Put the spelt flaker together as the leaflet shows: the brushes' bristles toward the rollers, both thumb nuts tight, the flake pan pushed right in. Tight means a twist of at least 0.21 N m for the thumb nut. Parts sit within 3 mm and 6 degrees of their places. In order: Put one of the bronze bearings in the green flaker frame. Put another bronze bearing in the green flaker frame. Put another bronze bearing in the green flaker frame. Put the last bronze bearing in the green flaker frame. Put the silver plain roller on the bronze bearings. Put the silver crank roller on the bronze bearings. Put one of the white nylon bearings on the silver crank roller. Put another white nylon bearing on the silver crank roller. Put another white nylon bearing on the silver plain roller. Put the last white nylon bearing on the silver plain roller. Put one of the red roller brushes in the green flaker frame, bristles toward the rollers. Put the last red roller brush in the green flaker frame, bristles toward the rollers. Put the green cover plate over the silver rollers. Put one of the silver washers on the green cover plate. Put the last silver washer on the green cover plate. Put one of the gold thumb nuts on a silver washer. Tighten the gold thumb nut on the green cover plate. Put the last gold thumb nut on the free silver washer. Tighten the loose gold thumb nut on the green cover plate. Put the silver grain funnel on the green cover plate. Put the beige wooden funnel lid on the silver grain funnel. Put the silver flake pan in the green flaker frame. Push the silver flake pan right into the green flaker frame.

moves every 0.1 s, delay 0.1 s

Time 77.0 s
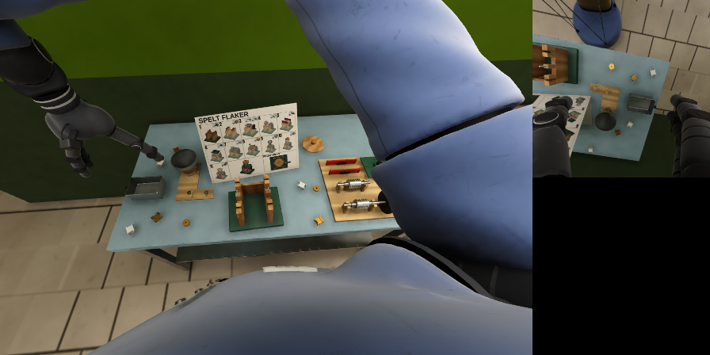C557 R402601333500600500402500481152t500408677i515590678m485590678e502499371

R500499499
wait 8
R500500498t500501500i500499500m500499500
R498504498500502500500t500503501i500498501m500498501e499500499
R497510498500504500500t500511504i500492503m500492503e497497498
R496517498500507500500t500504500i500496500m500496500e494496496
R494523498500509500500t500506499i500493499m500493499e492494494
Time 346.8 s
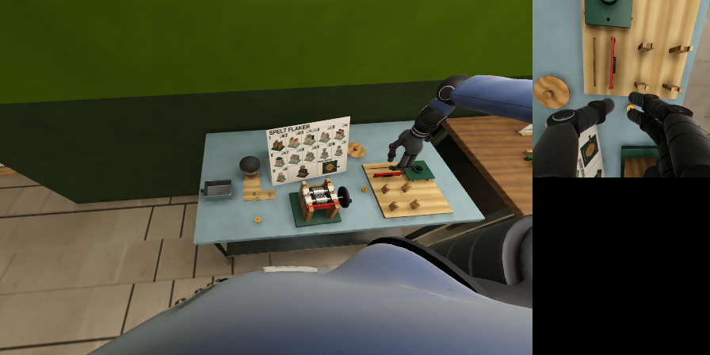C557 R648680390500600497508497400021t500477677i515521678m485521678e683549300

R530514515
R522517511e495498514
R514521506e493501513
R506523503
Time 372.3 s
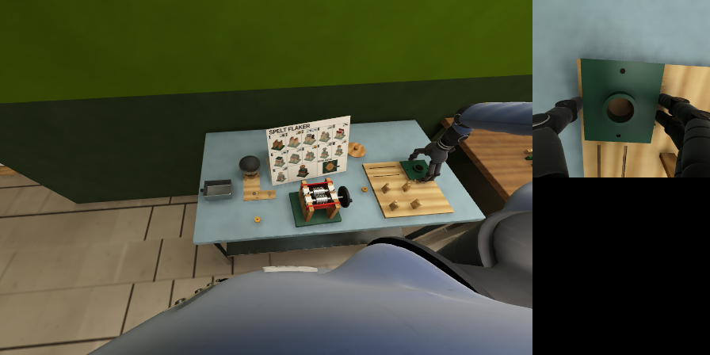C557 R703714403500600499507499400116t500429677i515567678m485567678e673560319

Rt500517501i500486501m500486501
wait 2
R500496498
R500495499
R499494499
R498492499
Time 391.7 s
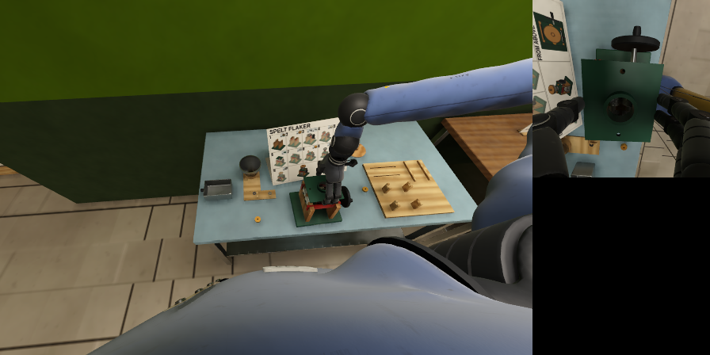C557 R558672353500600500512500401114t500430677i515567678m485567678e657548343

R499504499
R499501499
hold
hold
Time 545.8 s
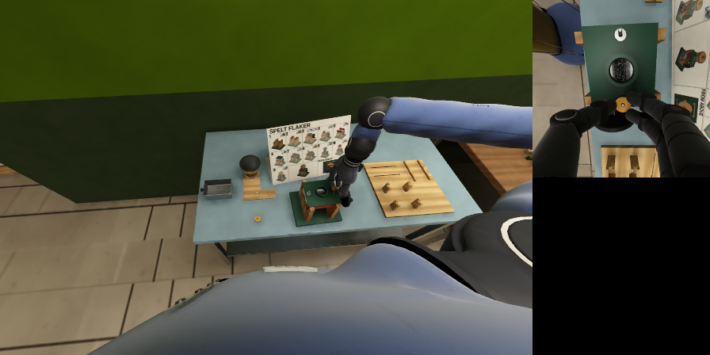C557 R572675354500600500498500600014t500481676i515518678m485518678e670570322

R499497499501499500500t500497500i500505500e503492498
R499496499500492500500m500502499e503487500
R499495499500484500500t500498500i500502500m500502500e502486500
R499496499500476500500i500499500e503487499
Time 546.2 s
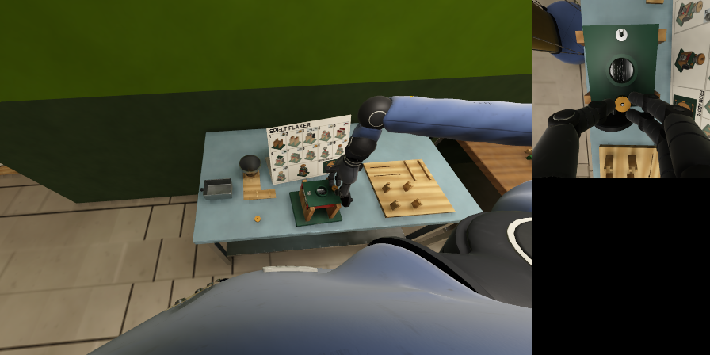C557 R572674354500600500493500600019t500479676i515522678m485519678e670567323

R499498499500471500500i500499500e503492498
R500499499500466500500
R501498499500459500500
R500498499500455499500
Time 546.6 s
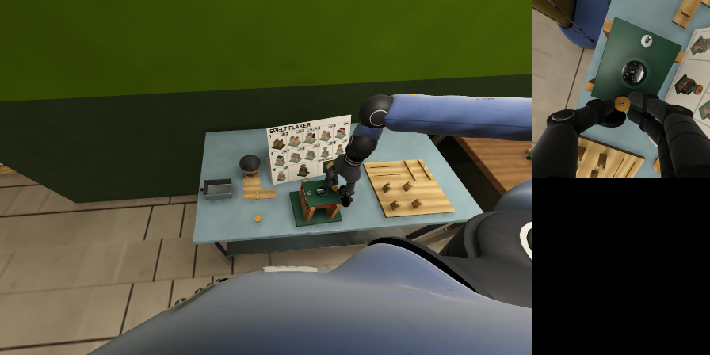C557 R572673354500600501453500588021t500478676i515521678m485521678e671563324

R499499499500453499500
R499499500500452500500e502497497
R500499500500453500500e503495496
R499498500500453500500
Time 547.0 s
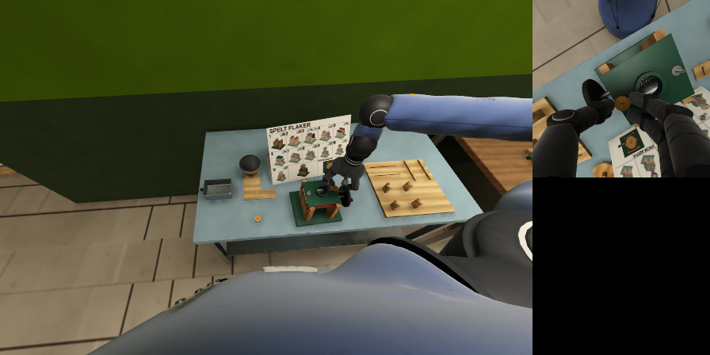C557 R572673354500600500407500537021t500478676i515521678m485521678e671563324

R499499499500452499500
R499499500500452499500
R498499500500453500500
R498499500500453500500e502497498
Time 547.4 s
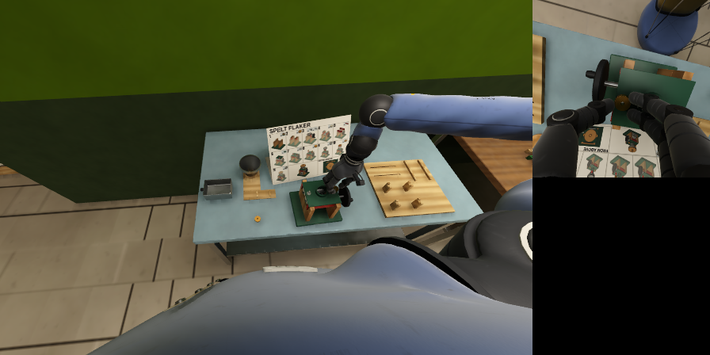C557 R572673355500600500406500467021t500478676i515521678m485521678e670563324

R499498499500453500500e501496498
R498498499500452499500e501498499
R498498499500452500500e501499498
R498499499500453500500t500502500i500497500m500498500e502499497
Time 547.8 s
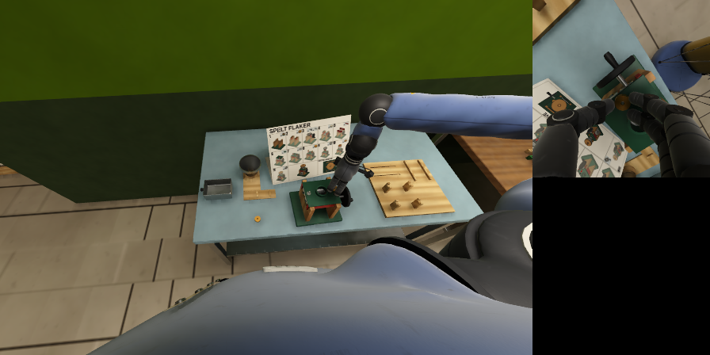C557 R572673355500600500450500413021t500478676i515521678m485521678e670563324

R499499499500453500500i500498500m500499500e502499497
R498498499501453500500t500501500i500498500
R498499499500453500500t500501500i500498500m500499500
R498498498500453499500i500499500
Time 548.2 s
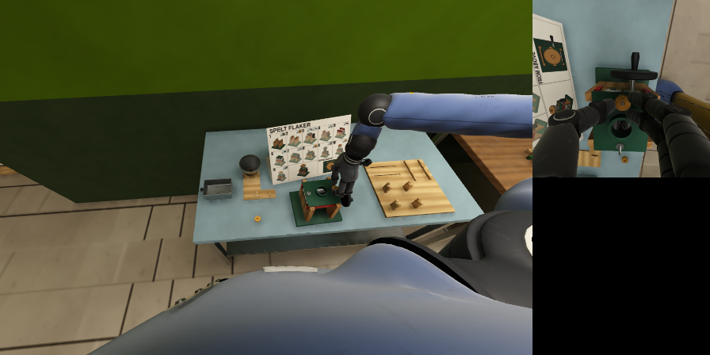C557 R572673355500600500519500402018t500479676i515519678m485520678e670562325

R498498498500454500500t500501500i500498500
R498498498500458500500t500505499i500496499m500496499e502497497
R499499498500466500500t500501500i500498500m500499500e502494498
R498499499500474500500t500504499i500496499m500496499e501491500
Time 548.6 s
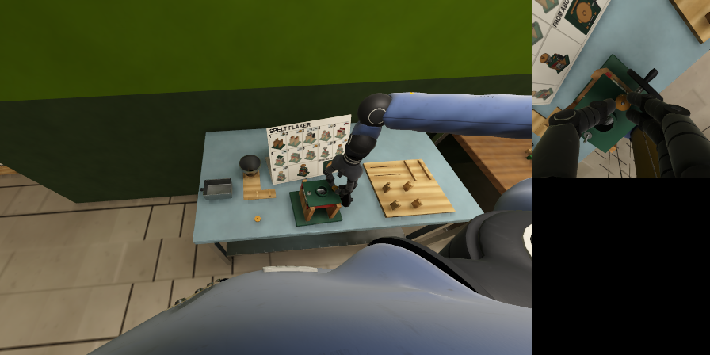C557 R571673355500600500576500435014t500481676i515517678m485518678e670562325

R498499498500484500500t500499500i500501500m500500501e502492499
R499498499
Rt500499501
hold
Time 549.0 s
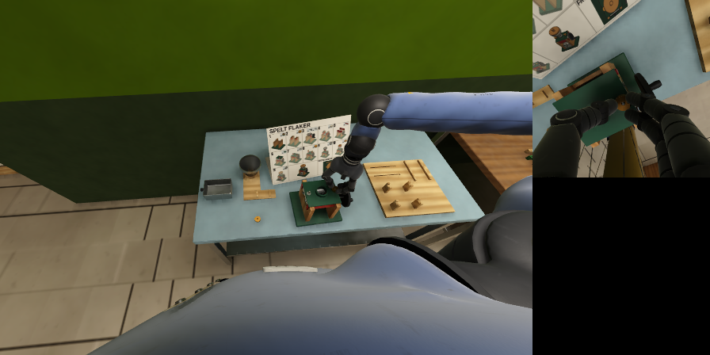C557 R571673355500600500590500457012t500482676i515516678m485517678e669560326

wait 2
R498499498
R498500498500505500500
R499500499500512500500
R499500499501521500500
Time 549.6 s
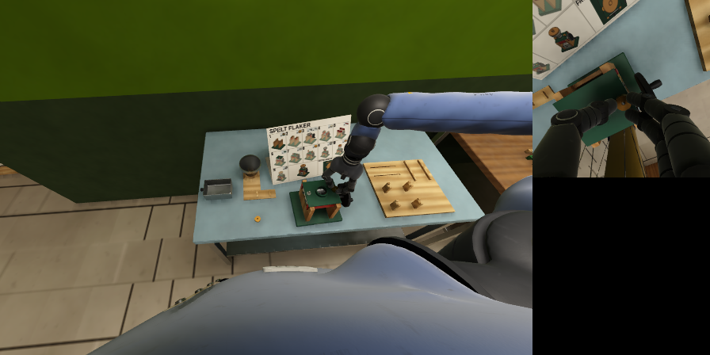C557 R571673355500600500589500454013t500482677i515517678m485517679e669560326

R499501499501528500500
R499501499500532500500m500499499
R499500499500533500500
R499500499500532500500i500500501
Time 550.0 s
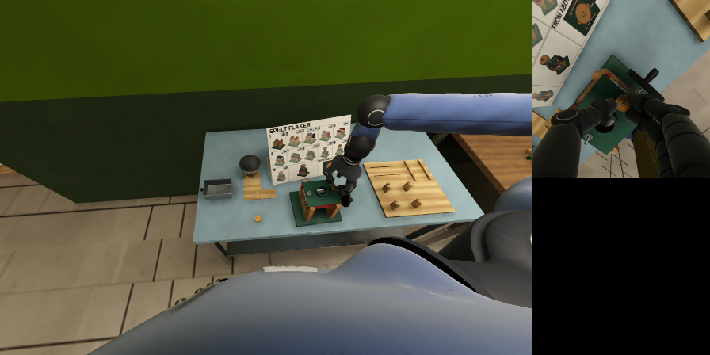C557 R571674355500600501565500424013t500482677i515517677m485518678e669561326

R499500499500532500500
R499500498500533500500i500501501
R499500498500533501500m500498500
R499500499500532501500
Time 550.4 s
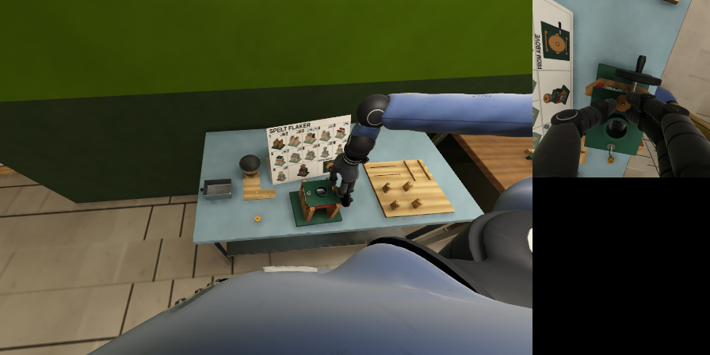C557 R571674355501600500522500402012t500482677i515516678m485517678e669562326

R499500499500533500500i500502501
R499500498501533500500
R499500498501533500500
R499500498500532500500
